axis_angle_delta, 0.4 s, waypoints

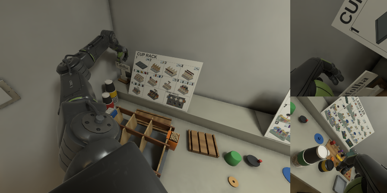R 380 -401 312, 14 -31 -94, 91 42 0, 71, tips 15 4 125, 24 90 126, 6 90 126, -9 40 66, -22 39 60. L 377 804 266, -6 30 -95, -95 -32 -4, 30, tips 15 -24 124, 24 -69 125, 6 -70 125, -10 -40 66, -21 -39 59. Base. Head 55 42. Camera 69 70 616, 43 61 -67, 82 -57 0

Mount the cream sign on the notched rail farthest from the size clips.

right position: 0.0 0.0 0.0; gripper: 7.2; thumb: -0.1 -0.1 0.0; middle: 0.0 0.0 0.0; little: 0.1 0.0 0.0
left position: 0.5 0.3 -0.4; rotation: 0.79 -0.28 0.55 0.7; gripper: 3.0; thumb: 0.0 0.0 0.0; index: 0.0 -0.1 0.0; middle: 0.0 0.0 0.0; ring: 0.0 0.0 0.0; little: 0.0 0.0 0.0
base: 0.0 0.0 0.0
